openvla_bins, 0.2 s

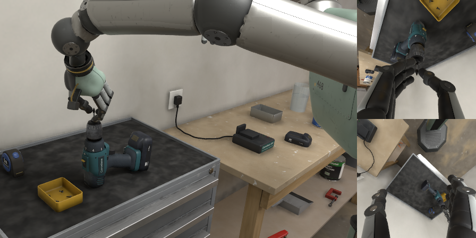R 90 -241 1042, -9 93 36, 3 36 -93, 126, tips 0 -75 145, 23 74 147, 0 74 147, -23 74 147. L -215 -25 926, 1 60 80, -98 -15 12, 7, tips 0 13 145, 23 -11 147, 0 -12 147, -23 -11 147. Camera 559, 9 -93 -36

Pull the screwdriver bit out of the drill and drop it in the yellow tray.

128 128 128 128 128 128 255 128 128 128 128 128 128 128 128 128 128 128 128 129 127 129 128 128 128 17 128 128 128 128 128 128 128 128 128 128 128 128
